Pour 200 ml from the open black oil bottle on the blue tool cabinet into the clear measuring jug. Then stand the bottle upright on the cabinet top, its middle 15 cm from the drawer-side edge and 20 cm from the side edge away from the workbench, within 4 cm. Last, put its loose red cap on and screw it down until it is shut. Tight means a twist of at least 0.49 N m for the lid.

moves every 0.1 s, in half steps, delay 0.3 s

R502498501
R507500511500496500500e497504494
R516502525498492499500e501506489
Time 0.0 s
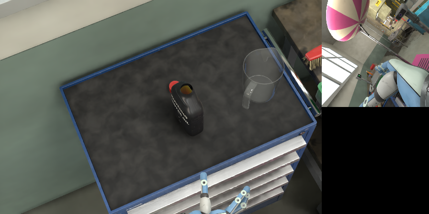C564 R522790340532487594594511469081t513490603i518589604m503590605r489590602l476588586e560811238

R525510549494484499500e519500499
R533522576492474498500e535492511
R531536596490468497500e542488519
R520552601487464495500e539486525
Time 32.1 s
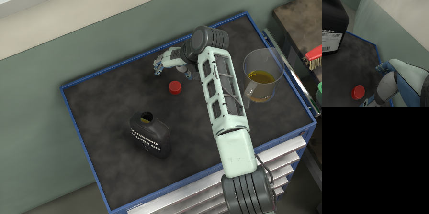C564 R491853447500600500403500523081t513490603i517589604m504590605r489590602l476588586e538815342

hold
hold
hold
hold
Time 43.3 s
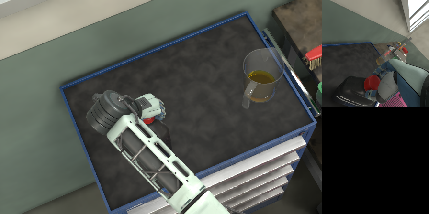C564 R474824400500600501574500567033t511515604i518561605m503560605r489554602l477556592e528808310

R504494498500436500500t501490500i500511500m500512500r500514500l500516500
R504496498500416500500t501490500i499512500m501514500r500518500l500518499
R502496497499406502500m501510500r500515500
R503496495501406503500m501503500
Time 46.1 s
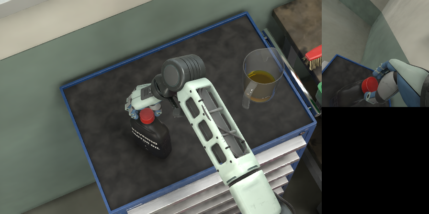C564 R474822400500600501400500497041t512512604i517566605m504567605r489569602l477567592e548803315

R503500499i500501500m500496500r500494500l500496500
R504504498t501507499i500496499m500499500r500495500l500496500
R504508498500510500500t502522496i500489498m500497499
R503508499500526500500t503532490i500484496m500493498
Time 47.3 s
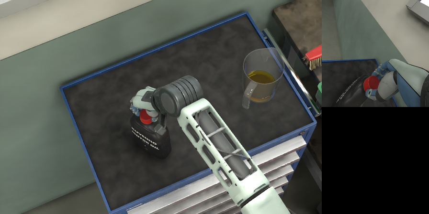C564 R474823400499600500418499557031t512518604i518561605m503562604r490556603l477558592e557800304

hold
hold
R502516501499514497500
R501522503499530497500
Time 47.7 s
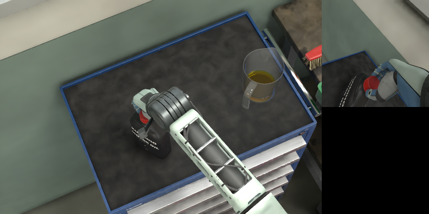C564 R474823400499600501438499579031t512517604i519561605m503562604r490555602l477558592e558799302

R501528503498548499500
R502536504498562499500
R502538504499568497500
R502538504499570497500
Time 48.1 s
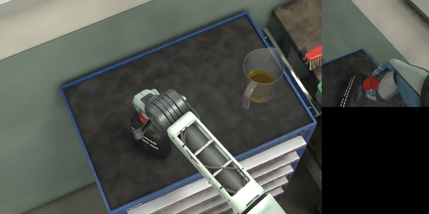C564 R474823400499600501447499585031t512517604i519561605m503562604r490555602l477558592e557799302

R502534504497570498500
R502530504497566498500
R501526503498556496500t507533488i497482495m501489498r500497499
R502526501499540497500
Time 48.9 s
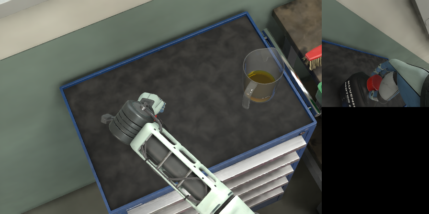C564 R474826401499600502531499595030t504519603i520560604m503564605r489557603l477558592e543802304

hold
R500524500
R498524503
hold
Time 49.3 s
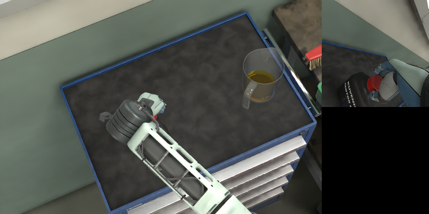C564 R474826401500600502534499594030t503519603i520559604m503564605r489557602l477558592e542802304

hold
Rt519531489
Ri498489498
hold
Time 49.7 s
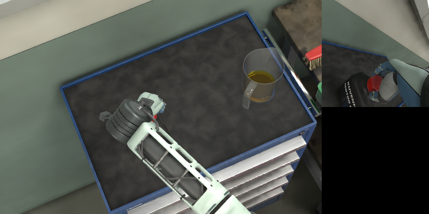C564 R474826401500600501534499594030t503519603i519559604m503563604r489557602l477558592e542802305

Rt517532489
Rt516532488
Ri498487497
Rt513531488
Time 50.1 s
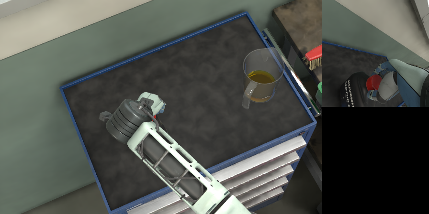C564 R474826401499600501534499594031t509518604i519560605m503563604r489554602l477558592e542802305

hold
hold
R500522500
hold
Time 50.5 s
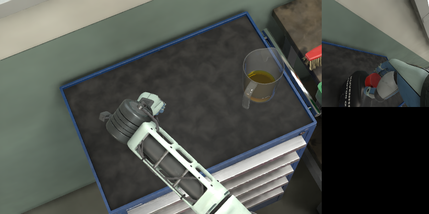C564 R474826401499600501534499594030t520519604i520563605m503562604r490551601l477558592e542802305

hold
R500506500t503515496i499492499m500495499
R500494500t499500500i500499500m500499500
R500488500t499498500i500501500m500501500r500502500l500502500
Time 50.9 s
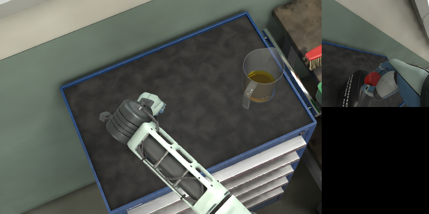C564 R474826402499600502534499594029t525521603i519564605m503560604r490551601l477558592e542802305

R502482501t498497500i500502500m500503500r500503500l500503500
R499476502t499497500i500503500m500504500r500505500l500505500
R498472503500496500500t496491501i500507500m500508500r500513501l500512500
R498474503500480500500t492487501i499510500m501511501r500519501l500514500
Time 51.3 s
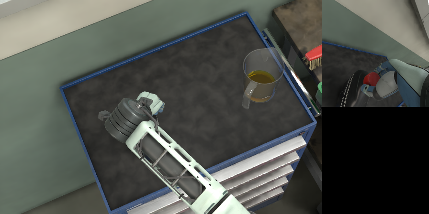C564 R474825402500600501534499594032t526518603i519566605m503561604r490551601l477558592e541803305

R500478500500458500500t491489501i499505500r500516501
R502484497500432500500t492494501r500510500
R503488495499414502500t495498500i499500500l500502499
R505490496501406503500t497500500i499500500m500501500
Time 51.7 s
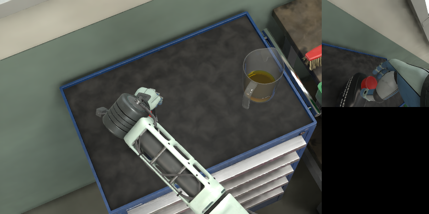C564 R473821403500600500528500596049t522510604i519573605m503570605r490565602l477571592e540803306

R504494498501402503500
R504496498502400501500t499500500
R504498498502404501500l499503499
R505496499501422503500
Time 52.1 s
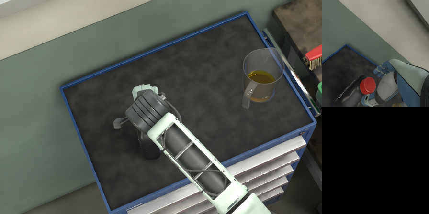C564 R472818402500600500470500596058t514504605i518575605m504574605r490575602l478574592e551800304

R503496499499444502500
R503498499499468502500
hold
hold
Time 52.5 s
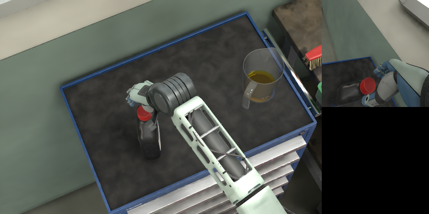C564 R473818402500600501417500556058t513504605i518575605m504575605r490575602l478574592e554800307

hold
R502498501t500504500i500496500m500496500r500495500l499497500
Rt500512500i500488500m500488500r500488500l499489500
R502500501t500512500i500488500m500488500r500488500
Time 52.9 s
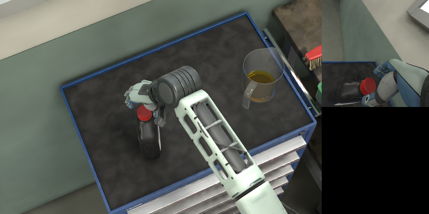C564 R473818402500600501410499544058t513504605i518575605m504575605r490575602l478574592e553801309

R503502499t500511500i500488500m500488500r500488500
R503506499t500510500i500488500m500488500r500488500l500493499
R502508497t500510500i500494500m500495500r500495500l500496500
R502512497t500504500i500495500m500495500r500495500l500495500
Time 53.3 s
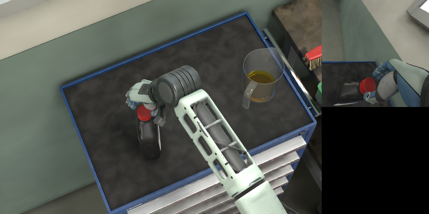C564 R473818402500600501410499544039t513513605i518565605m504565605r490565602l477564593e553801309

R503516499t500504500r500498500l500496500
R501524498498508499500t500506498i500494499m500497499r500494500l500492500
R501532498499516497500t500507498
R501536498499524497500t501508497
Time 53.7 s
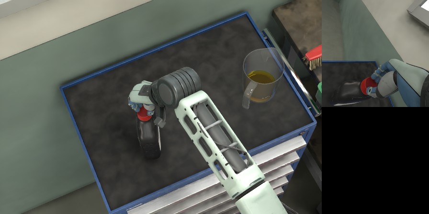C564 R473820402499600501410499544020t513523605i517556606m504555605r490555602l477559592e553801308

R498538499498532496500t502509498i500494499
R498540499497538494500t503510497i499493498
R497540501497536494500t505511497m500499499
R497538501497522494500t506512497i499493499
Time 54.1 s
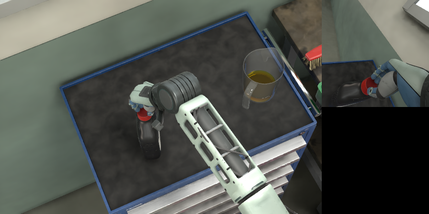C564 R473820402497600502416497554018t510523604i518555605m504552605r490549602l477551592e555800306

R499538502t508513497m500498500
Rt508514496i499493499
Rt508516496
R499538502496502495500t508517496i499492499m500498500
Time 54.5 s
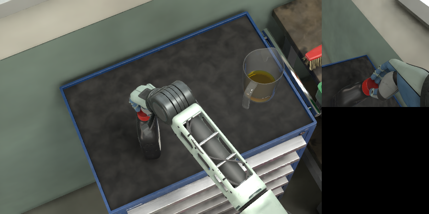C564 R472820402497600502430497571016t505524603i518553604m504552603r490549602l477551592e556800304

R500544500496510495500t508518495
R499550502497518494500
R499556502497522494500t509519494i499490498m500498500
R496560502495526493500t510520493
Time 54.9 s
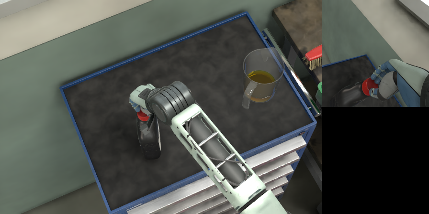C564 R472820402497600502431497572015t505524603i518552604m504551603r490549602l477551592e556800304

R496562502495532493500t511521493
R496560502495534493500t511519494
R495560504494536494500t512518495i498493500m500500501
R495560504494534494500
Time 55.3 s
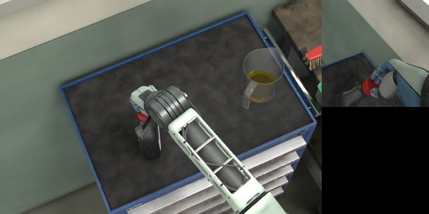C564 R472821401497600503442496582013t503525603i519552603m504550603r490549602l477551592e556799303

R496558502494524494500t513516497i499497501
R496558502t514514497i500501501m500502502
Rt514512498i500503502m500503502
Rt513509499i500504503m500504503
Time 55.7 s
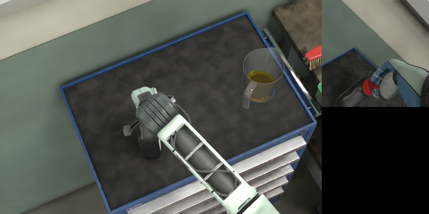C564 R472821402498600503464496593008t500526602i518545601m504548602r490550601l477551592e554800303

Rt518508500
Rt517506501i500503502
hold
hold
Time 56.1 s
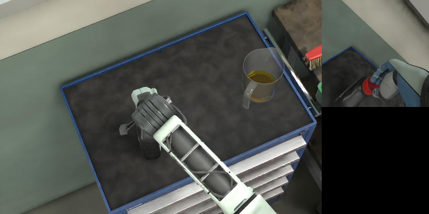C564 R472821402499600503468497595007t500526601i518543600m504548601r490550601l477551592e553800303

hold
hold
Rt516504501i500502501
hold
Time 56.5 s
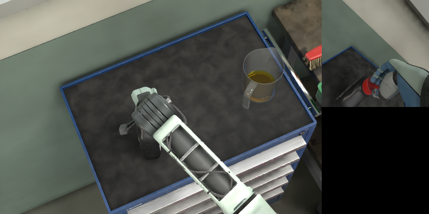C564 R472821402500600503467497594007t500526602i518543600m504548601r490550601l477551592e553800303

hold
Rt519504501
hold
Rt517502502
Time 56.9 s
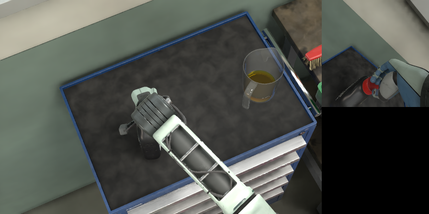C564 R472821402500600503467497594007t500526601i518543600m504548601r490549601l477551592e553800303

hold
R496554500t513497503i500509505m499505504r499504501l500504500
R497542498t513507501i500508505r499501501l500501500
R498530499t514517497i500503503m500503503
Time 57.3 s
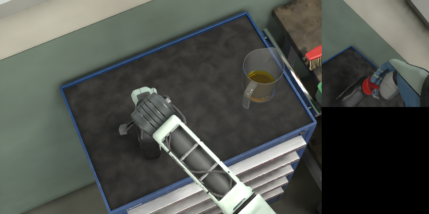C564 R472821402500600503467497594007t500526601i518543600m504548601r490549601l477551592e553800303

R498516499t514524492i500499501m500500502
R498504499t514521493i500500501m500500502
R498494499497500501500t513517495i500501501m500501501
R500488500t508507498i500504502m500503502
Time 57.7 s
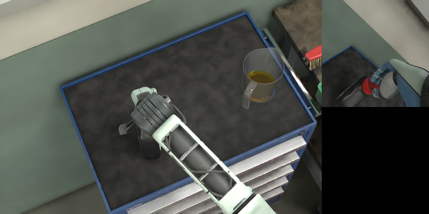C564 R472821402500600502467498595007t500527602i518544601m504548601r489550601l477552592e553800303

R500486500t503499502i500502502m500501502r500503500l500503500
R498486499t501486505i500506502m499503502
R498492499
Ri500504501
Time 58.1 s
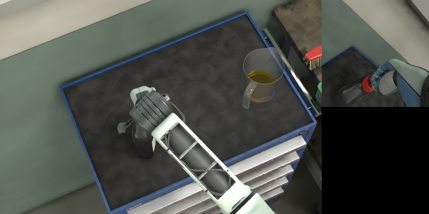C564 R471820401500600500468500595000t511540599i518547603m504550603r489550602l477552592e552800304

hold
hold
Rt502502500i500507500m500501500r500497500
Rt502502501i499510501
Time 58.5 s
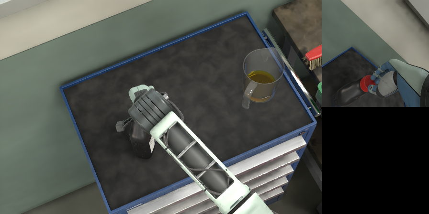C564 R471818402500600500468500595012t512527604i518552605m503552605r489553602l477555592e551800304

Ri499513501
Ri500513500
Ri501512500
Ri501510499
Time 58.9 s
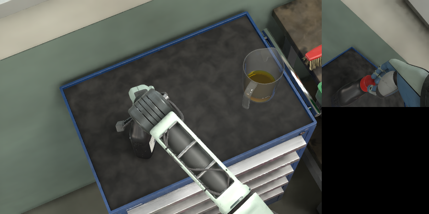C564 R471818402500600500468500595016t514528604i518559606m503553605r489551602l477555592e551800304

hold
hold
hold
R488498500
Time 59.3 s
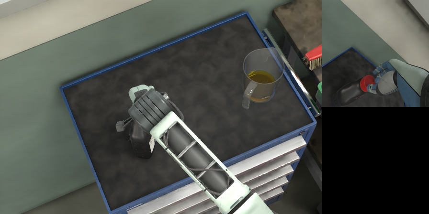C564 R471818402500600500468500595023t514528605i518574606m503553605r489550602l477555592e551800304

R477498503
R483502502
R497504501
R503506499
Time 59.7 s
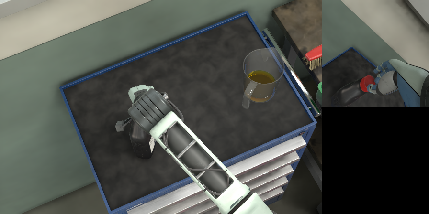C564 R470818402500600500468500595024t514528605i518577605m503553605r489550602l477555592e550801305

R503510499
R504516498
R503524499t501500499
R502534501t501498499
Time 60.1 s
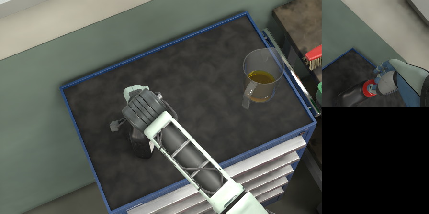C564 R467819402500600500468500595024t514528605i518577605m503553605r489550602l477555592e548801305

R499544502t500495500
R499550502m501500502
R498556503t501495502m501498502
Rt502496502m501494501
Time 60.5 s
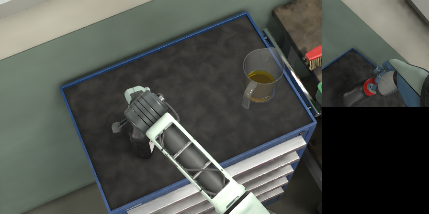C564 R468820402499600501467499595023t515530603i518577605m503554604r489550602l477555592e549801305

R496556502m500493501
Rm499493501
hold
Rt503493504m499505504
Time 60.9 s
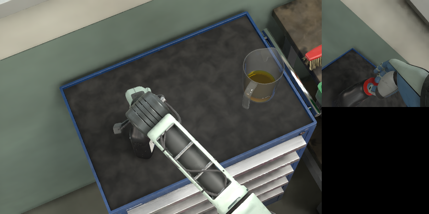C564 R468821402498600502467498594023t516529602i518577605m504553603r489550602l477555592e550801304

Rt512495502m499510504r501500501
Rm499514505
Rr501499502
Rt512494502m500514505r500497502
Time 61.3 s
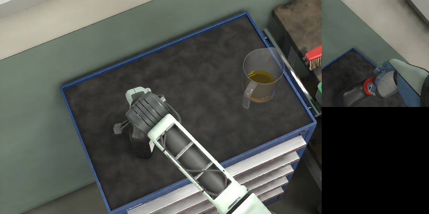C564 R468821402498600501467498594020t517530601i518577605m503548602r489551602l477555592e550801304

Rr499496501
Rt512495502m500514505r498497502
hold
hold
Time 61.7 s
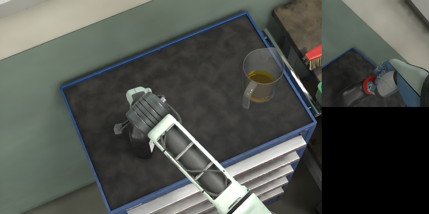C564 R469821402499600502467498594020t519530600i518577605m504549602r491550602l477555592e550800304

hold
R492558502496508500500
R491562504496514500500
R491564504497518498500
